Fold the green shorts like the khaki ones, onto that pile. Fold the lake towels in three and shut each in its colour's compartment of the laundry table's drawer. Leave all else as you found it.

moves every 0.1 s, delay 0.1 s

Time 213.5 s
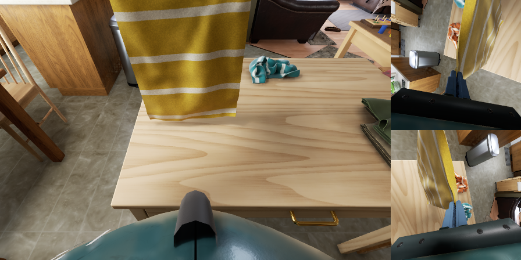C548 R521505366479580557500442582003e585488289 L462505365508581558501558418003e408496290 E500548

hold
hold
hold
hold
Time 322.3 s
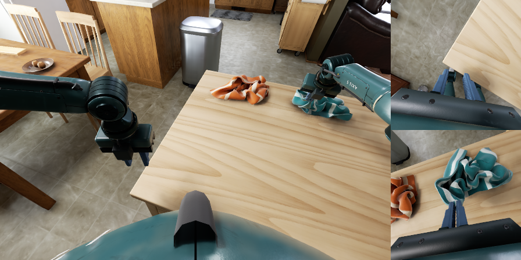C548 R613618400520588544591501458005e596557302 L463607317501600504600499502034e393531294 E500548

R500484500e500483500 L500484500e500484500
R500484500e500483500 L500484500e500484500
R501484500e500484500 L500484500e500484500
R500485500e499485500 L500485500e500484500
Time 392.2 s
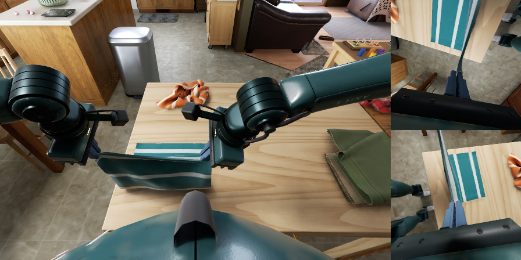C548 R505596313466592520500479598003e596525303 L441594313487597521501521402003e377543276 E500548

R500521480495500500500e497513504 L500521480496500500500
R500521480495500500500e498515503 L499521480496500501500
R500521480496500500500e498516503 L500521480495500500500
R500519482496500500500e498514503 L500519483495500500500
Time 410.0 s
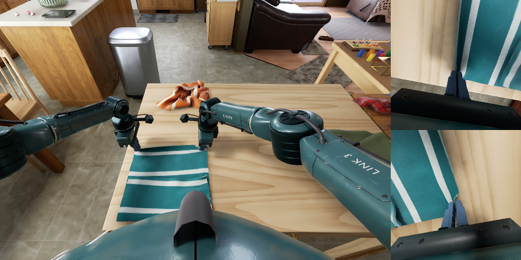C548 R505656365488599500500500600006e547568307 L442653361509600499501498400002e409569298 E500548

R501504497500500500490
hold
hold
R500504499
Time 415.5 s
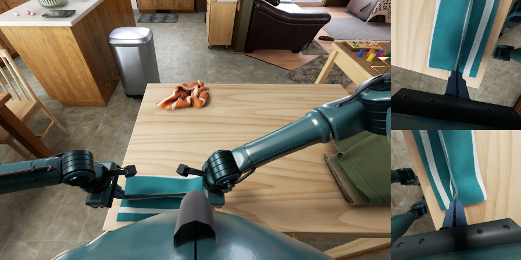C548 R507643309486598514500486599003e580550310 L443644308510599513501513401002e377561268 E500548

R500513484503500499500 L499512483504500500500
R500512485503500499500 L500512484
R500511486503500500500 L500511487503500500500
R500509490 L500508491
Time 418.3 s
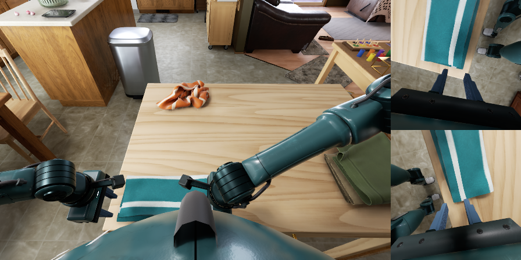C548 R510634298485598513505487599038e583549309 L441634299512598513501513401038e372556259 E500548

R515480508499505502500 L494482520501501495500
R518481509499505503500 L493483524500500495500
R520483510499505503500 L493484527500500496500
R523485512499505502500 L492485531501501496500e501493506
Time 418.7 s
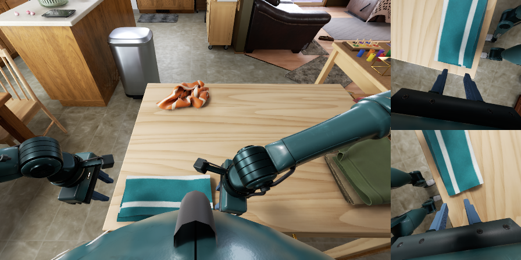C548 R517625302482597513513489599038e594542305 L438627308520597514501514401038e370552257 E500548

R526486514499505502500 L491487535501501495500e502495508
R529487516500505502500 L490489539501501495500e504497512
R531489517500505502500 L491492541501501496500
R530493516499504502500 L491494540501500496500
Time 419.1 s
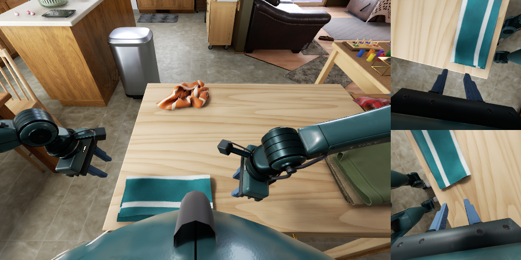C548 R529619308480597514520490597038e607536297 L434621324526595514500515401038e371550261 E500548

R527495515499503502500e522493477 L492496537501500497500
R521497512500503502500e514494483 L493498529501500498500
R515498508e510496488 L495500520500500498500
R508499504500501500500e505500494 L497500511
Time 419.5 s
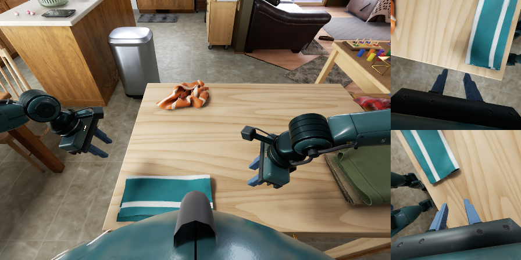C548 R539617314477596514525492596038e617533287 L431620338530594515501516401038e374551267 E500548

R503500502
hold
R500500500
hold
B500500495
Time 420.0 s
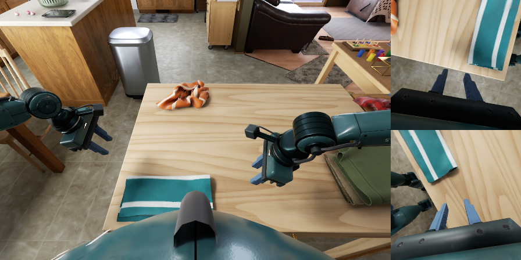C548 R540617315477596514526492596038e618533285 L431620340531594515501516401038e375552269 E500548

B499501485
L500500500 B498502474
B497502464
B496502454
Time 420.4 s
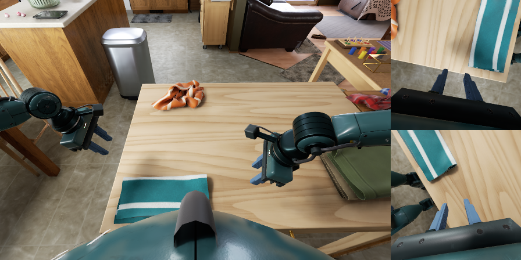C548 R540617314477596514526492596038e618533285 L431620340531594515501516401038e375552269 E500548

B495503445
B495504437
B494504431
B494504427
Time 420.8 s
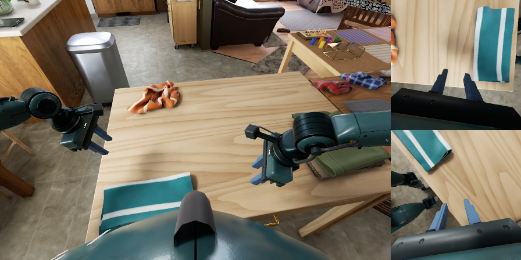C548 R540617314477596514526492596038e618533285 L430620340531594515501516401038e375552269 E500548

B494505423
B494505420
B494505420
B494505421
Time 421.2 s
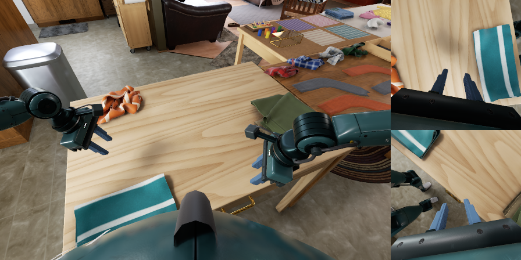C548 R540617314477596514526492596038e618533285 L430620340531594515501515401038e375552269 E500548

B494505423
B494504426
B494504432
B495504439
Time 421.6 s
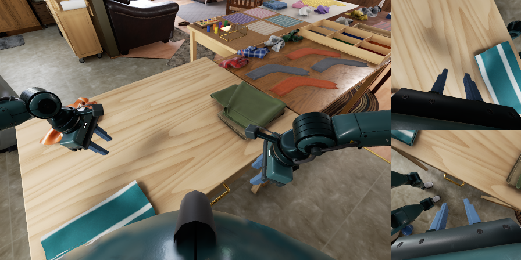C548 R540617314477596514526492596038e618533285 L431620340531594515501515401038e375552269 E500548

B496503447
B497502455
B497502465
B498502475
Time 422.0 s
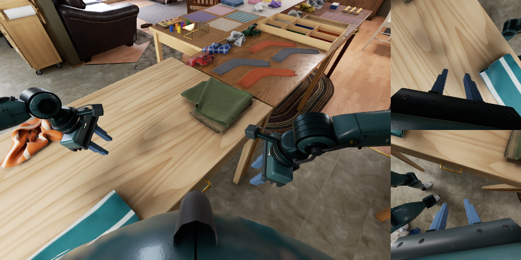C548 R540617314477596514526492596038e618533285 L431620340531594515501515401038e375552269 E500548

B499501485
hold
hold
hold
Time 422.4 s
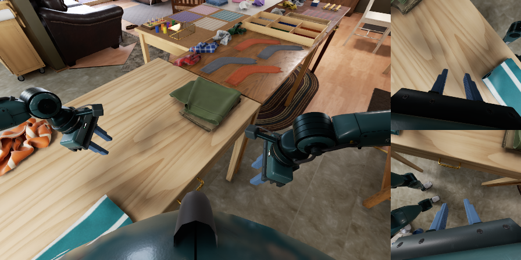C548 R540617314477596514526492596038e618533285 L431620340531594515501516401038e375552269 E500548

hold
hold
R501498500500500501500 L494499500500500501500
R502496501500500502500 L486497499500500503500
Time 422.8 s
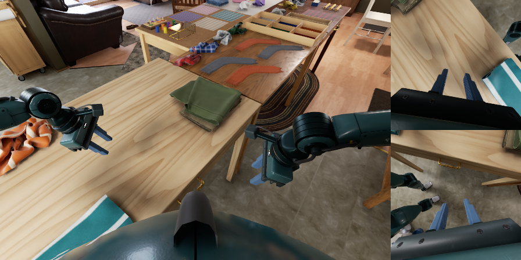C548 R540617314477596514526492596038e618533285 L431620340531594515501516401038e375552269 E500548

R503493502501499504500 L477495498500501505500
R504490502501499506500 L470494498499501506500
R505489502501499507500 L463493498499501508500
R506488502501499507500 L458493498499501509500
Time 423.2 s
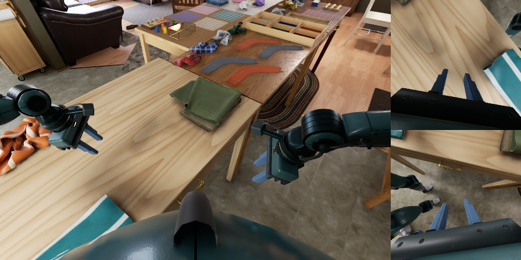C548 R542614315472595515526492596038e622533281 L421618339525596514499515401038e373550266 E500548

R506487501500499507500 L456492498499501509500
R506486502500499508500 L457492498499501509500
R506487503501499508500 L456492498499501510500
R506487503501498508500 L457492497499501510500
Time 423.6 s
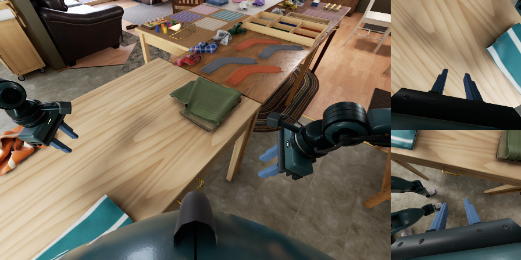C548 R544609316461591515525495597038e627534272 L403615338513598513496513401038e371547261 E500548

R506487503501498508500 L456492497499501510500
R506487502501499507500 L456493498499501509500
R506487502500499507500 L456493498499501509500
R506487503500499508500 L456492498499500510500
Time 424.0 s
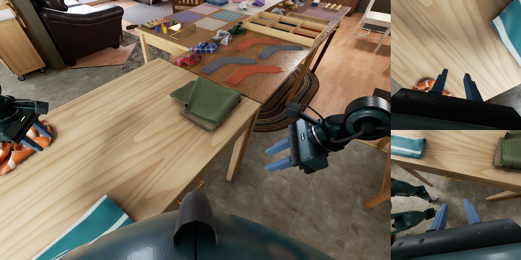C548 R547603317451586516523496597038e631535264 L384612337499599511492511401038e369545258 E500548

R506487503501499508500 L457492498499500510500
R506487502501499507500 L457492498499501509500
R506487502501499507500 L456493498499501509500e499495498
R506487502500498508500 L456493497499501510500e499495498
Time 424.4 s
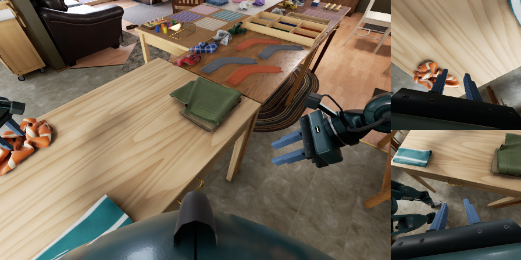C548 R549597318441579515522497598038e633536257 L365608335485598509490508401038e369544256 E500548

R506487503500498508500 L456492497500501510500e499497498
R506488503501499508500 L457492497500501509500e499498498
R506487502501499507500 L457492498499501509500
R506487502501499507500 L456492498499501510500
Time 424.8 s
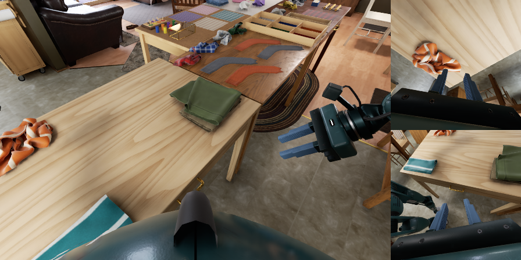C548 R552592319432572515520499598038e634537252 L346605334472596509488505401038e368543255 E500548

R506487503501499508500 L456492498499501510500
R506488502500499508500 L457493498499501509500
R506488502501499507500 L461493499500501509500
R504489502501499506500 L467494499500501508500
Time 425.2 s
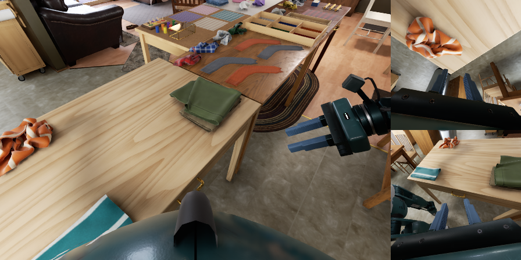C548 R555586320423563514518500598038e635538248 L325602333458591507485501401038e369543257 E500548

R503492502500499505500 L475495498500501506500
R503495501500499503500 L482497499500500504500
L491498500500500502500
L497499500
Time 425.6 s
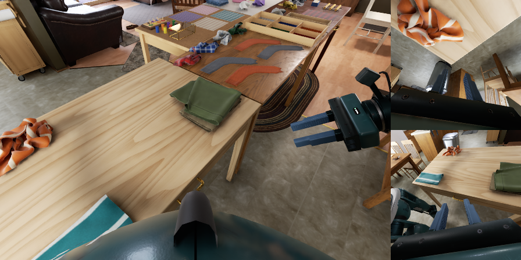C548 R556583321420558513517501599038e635538248 L316600332452587507484500401038e369543258 E500548

hold
hold
L500501500
R500503500e500503500 L500504500e500502501
R500509500e500509500 L500509500e500508501
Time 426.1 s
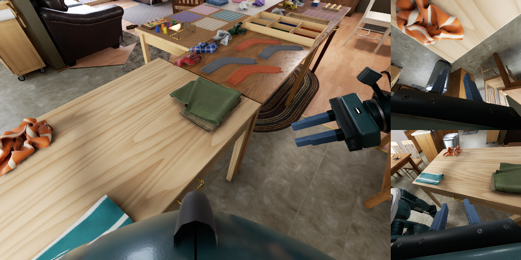C548 R557582321420558514517501599038e635539247 L315600332451587507484500401038e369543258 E500548

R500516500e500515500 L501515501e500514500
R500521500e500518501 L501522500e500519501
R500523500e500518501 L500524500e500519501
R500520500e500517501 L500520500e500518501
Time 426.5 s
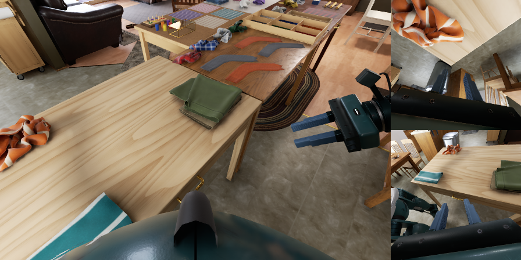C548 R557584321420558513517501599038e635539248 L315601332451587507484499401038e369544258 E500548

R500517500e500517500 L500516500e500517500
R500516500e500517500 L500516500e500516500
R500517500e500517500 L500516500e500516500
R500517500e500517500 L500517500e500517500
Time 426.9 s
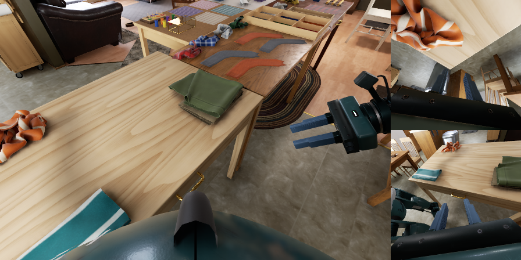C548 R557585321420558513517501599038e635539248 L315602332451587507484500401038e369543259 E500548

R500515500e500516500 L500516500e500517500
R500516500e500516500 L500516500e500516500
R500515500e500516500 L500515500e500516500
R500516500e500516500 L500516500e500516500
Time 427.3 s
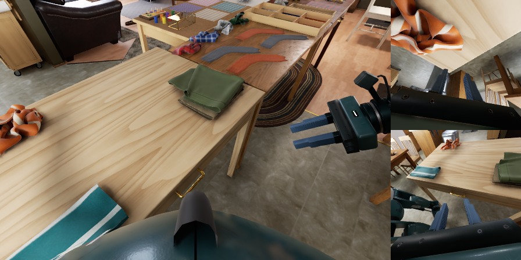C548 R557585321420558514517501599038e635539248 L315602332451587507484500401038e370544259 E500548

R500516500e500516500 L500516500e500516500
R500516500e500516500 L500516500e500516500
R500515500e500516500 L500515500e500516500
R500515500e500516500 L500516500e500516500
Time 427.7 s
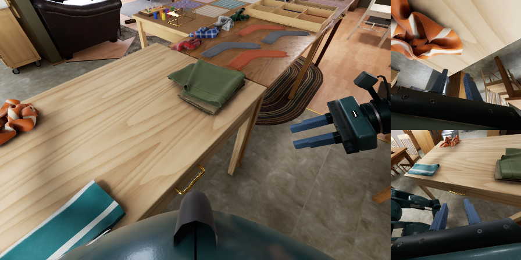C548 R557585321420558514517501599038e635539248 L315602332451587507484500401038e370544259 E500548

R500515500e500516500 L500515500e500515500
R500516500e500516500 L500516500e500516500
R500516500e500516500 L500515500e500516500
R500513500e500516499 L500513500e500515500
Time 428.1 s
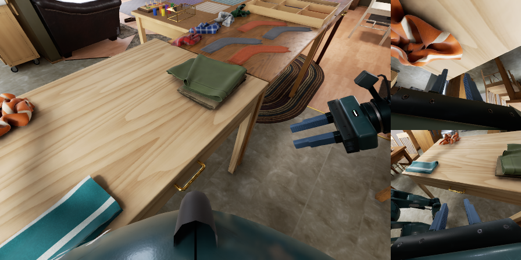C548 R556584321420558513517501599038e635539248 L315602332451587507484500401038e370544259 E500548

R500507500e500512499 L500507500e499512499
Le499504500
hold
hold
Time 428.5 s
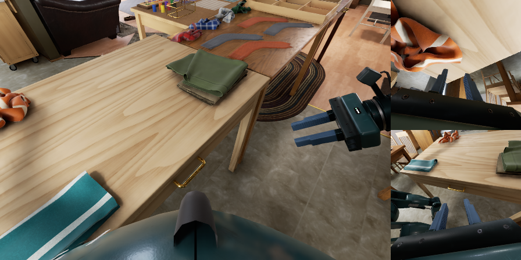C548 R556582321420558514517501599038e635538247 L315600332451587507484499401038e369543258 E500548

hold
L498502500
L496504501500499500500
L494507502
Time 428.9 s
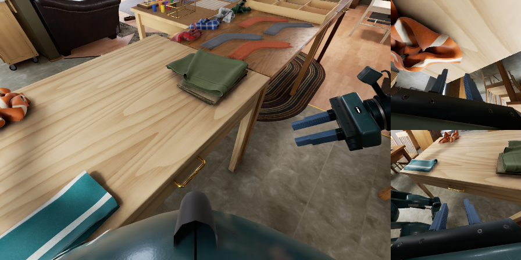C548 R556582321420558514517501599038e635538247 L315600332451587507484500401038e369542258 E500548

L493510503500499500500
L492512502500498500500
L492513502500498499500
L492514502499498499500
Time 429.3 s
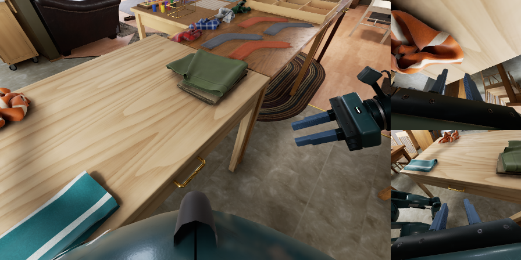C548 R556582321420558514517501599038e635538247 L312603333451587506487500401038e371544262 E500548

L494514502500498500500
L496514502
L496514500
L497514501
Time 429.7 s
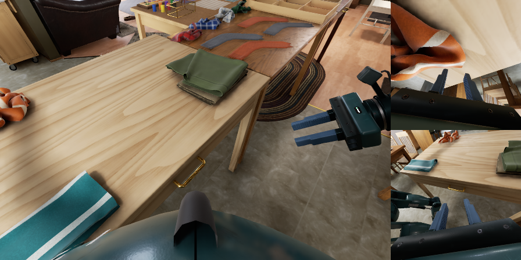C548 R556582321420558514517501599038e635538247 L309609334452587505489499401038e373547267 E500548

L498513500
L499510500
L500507500
hold
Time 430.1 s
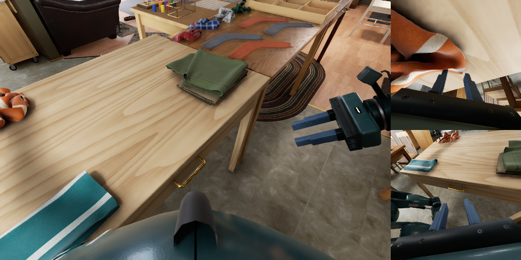C548 R556582321420558514517501599038e635538247 L308615334452587505489500401038e374549269 E500548

L500501500
hold
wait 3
L499501500
L499502500
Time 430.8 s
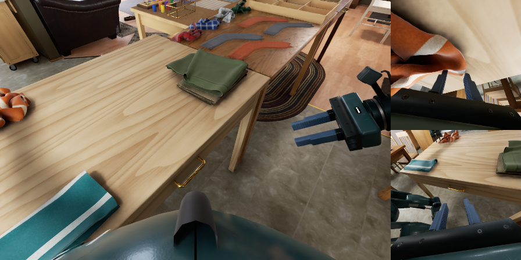C548 R556582321420558514517501599038e635538247 L308616334452587505489500401038e375550270 E500548

L499503500
L499503500
L498503500
hold
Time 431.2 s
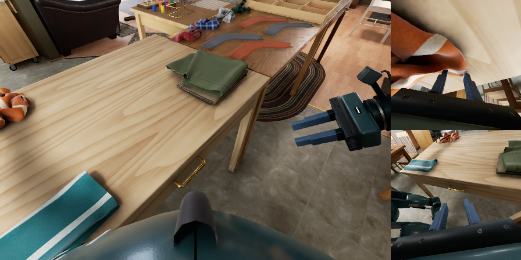C548 R556582321420558514517501599038e635538247 L307616334452587505489500401038e375550271 E500548

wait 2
L499503500
L499503500499500500493
L500503501
L500503501499500500490
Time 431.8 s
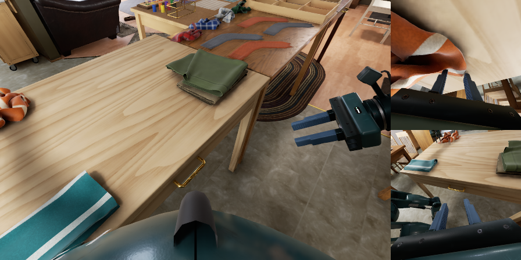C548 R556582321420558514517501599038e635538247 L307616334452587505489500401038e375550271 E500548

L499503501
L499504501499500500495
hold
L500503501500500499495
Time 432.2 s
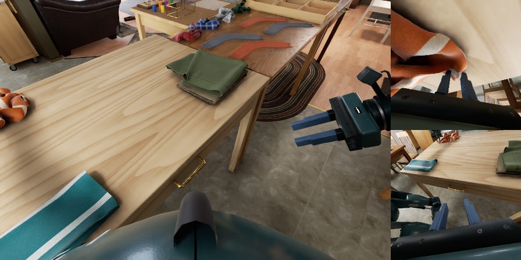C548 R556582321420558514517501599038e635538247 L307617335452587505489500401023e376551273 E500548

hold
L500504501499500500495
L500504502
L500503502499500500496
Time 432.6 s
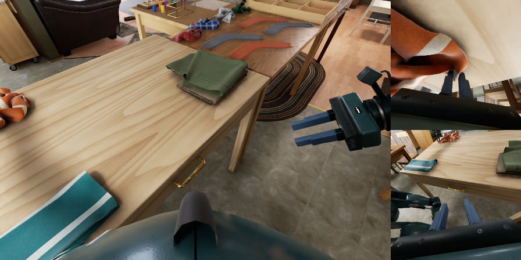C548 R556582321420558514517501599038e635538247 L307617336452588505489500401013e377551273 E500548

L500504502
L500504501500500500497
L500504502
hold
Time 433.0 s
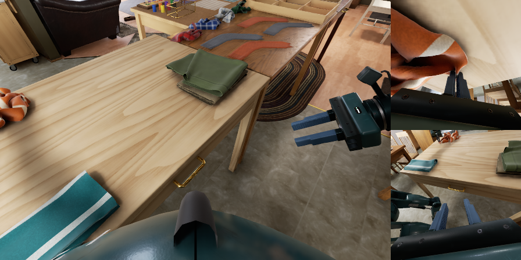C548 R556582321420558514517501599038e635538247 L307617336452587505489500401005e377551275 E500548

L500504502
L500504503
L500503502500500499490
hold
